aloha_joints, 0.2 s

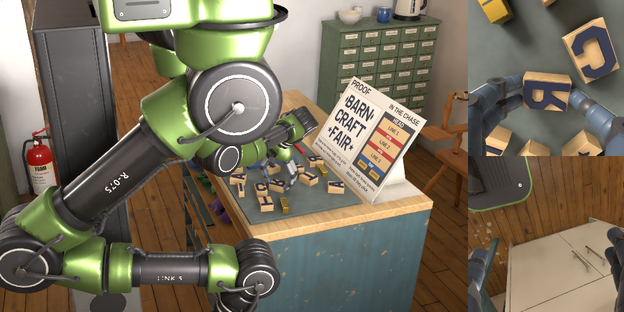R joints 10 -58 142 -1 -107 -3, 108 -225 96, 27 -3 -96, 96 -11 27, 126, tips 0 -75 146, 12 74 147, -12 74 147. L joints 26 13 79 -38 -104 -77, 448 477 34, 0 0 -100, -71 70 -1, 47, tips 0 33 146, 12 -32 147, -12 -32 147. Torso joints 755. Base. Camera -107 -836 876, 26 85 -47, 95 -30 -1
[0.461, 0.230, 1.386, -0.672, -1.816, -1.337, 0.37, 0.000, 0.033, 0.146, 0.012, -0.032, 0.147, -0.012, -0.032, 0.147, 0.171, -1.020, 2.470, -0.023, -1.874, -0.056, 1.00, 0.000, -0.075, 0.146, 0.012, 0.074, 0.147, -0.012, 0.074, 0.147, 0.755, 0.000, 0.000, 0.000]

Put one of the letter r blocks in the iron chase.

[0.461, 0.230, 1.385, -0.672, -1.816, -1.337, 0.25, 0.000, 0.026, 0.144, 0.012, -0.027, 0.146, -0.012, -0.027, 0.146, 0.171, -1.020, 2.470, -0.023, -1.874, -0.056, 1.00, 0.000, -0.075, 0.146, 0.012, 0.074, 0.147, -0.012, 0.074, 0.147, 0.755, 0.000, 0.000, 0.000]
